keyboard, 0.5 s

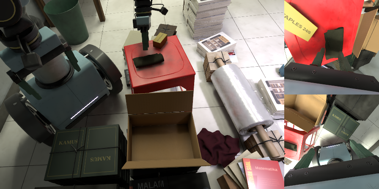R -259 326 288, 0 100 0, -69 0 -72, 110. L -38 502 602, -1 88 -47, -6 -47 -88, 42. Camera 979, -9 82 57, 99 11 0

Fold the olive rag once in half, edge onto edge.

L> d3 r1 s27 i11 e37 l10 z22
